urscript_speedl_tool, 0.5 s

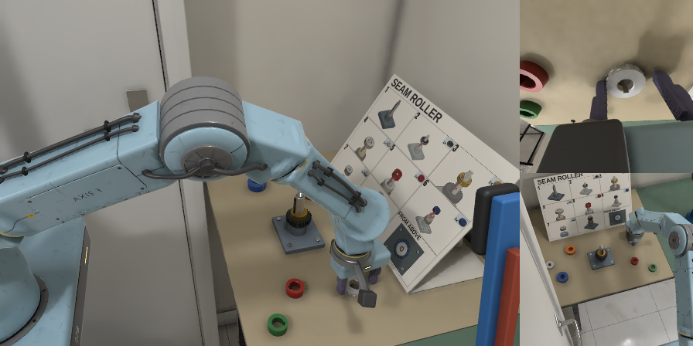R 163 653 511, 0 100 0, 93 0 36, 60. Base. Camera 668, 0 60 80, 100 0 0

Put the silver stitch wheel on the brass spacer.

speedl(in_tool([0.000, 0.000, 0.001, 0.00, 0.00, 0.00]), a=5)
rq_move(223)
set_base([0.000, 0.000, 0.000])
